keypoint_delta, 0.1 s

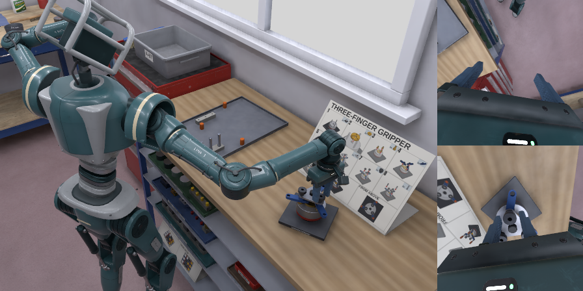R 318 888 921, 0 100 0, -85 0 -53, 38. L -494 726 1478, 0 100 0, -100 0 4, 110. Base. Camera 1023, -1 60 80, 100 1 0

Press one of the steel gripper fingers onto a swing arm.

R500497500500500500500500500 L500500500 B500500500
